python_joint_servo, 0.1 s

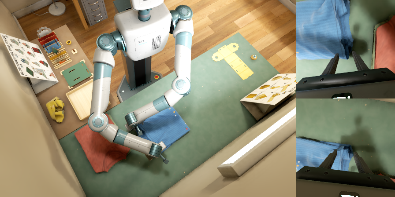R joints 78 33 -97 78 89 -72 33, 685 -207 79, -3 12 -99, 20 -97 -12, 70. L joints 81 -23 -109 66 -91 79 -78, 471 -249 73, -3 12 -99, 20 -97 -12, 56. Torso joints 792. Base. Camera 781 -330 1452, -32 16 -94, 43 90 1
right.servo_j([1.369, 0.580, -1.686, 1.360, 1.550, -1.249, 0.574])
right.gripper.move(0.070)
left.servo_j([1.406, -0.399, -1.899, 1.158, -1.584, 1.385, -1.355])
left.gripper.move(0.056)
torso.move(0.792)
base.move(0.000, 0.000, 0.000)

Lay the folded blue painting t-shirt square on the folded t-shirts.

right.servo_j([1.341, 0.568, -1.688, 1.336, 1.536, -1.227, 0.563])
right.gripper.move(0.069)
left.servo_j([1.378, -0.403, -1.919, 1.135, -1.599, 1.368, -1.365])
